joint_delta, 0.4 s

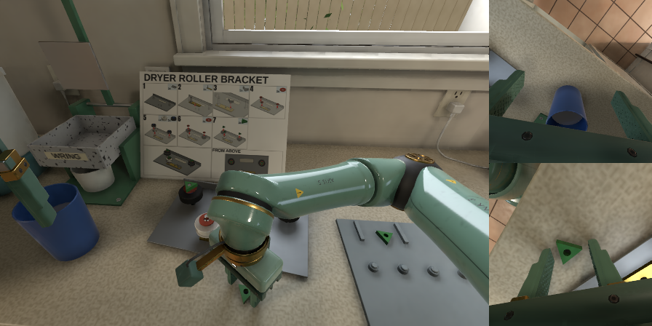R joints 84 30 -81 128 -143 123 -66, 357 -86 919, 0 0 -100, 88 48 0, 44. L joints 131 47 -94 113 159 -123 110, 417 201 1125, 0 0 -100, 0 100 0, 110. Torso joints 280. Base. Head -18 36. Camera 173 -27 1331, 77 -25 -59, -31 -95 0

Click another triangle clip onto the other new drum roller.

R495501495499495494501500
